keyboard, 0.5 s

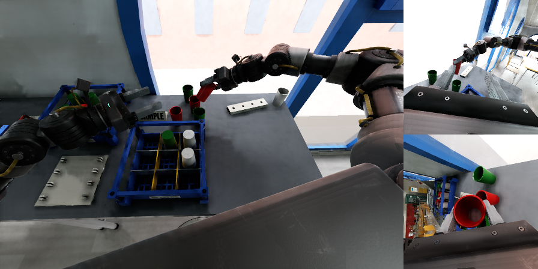R 25 420 562, -78 56 27, 62 68 39, 56. L -147 297 342, 80 7 60, 60 1 -80, 68. Base. Head -17 54. Camera 1450, 0 81 58, 100 0 0

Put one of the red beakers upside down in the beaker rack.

R> a27 r42 s77 k23 q1 j33 x10 L> d49 f11 w20
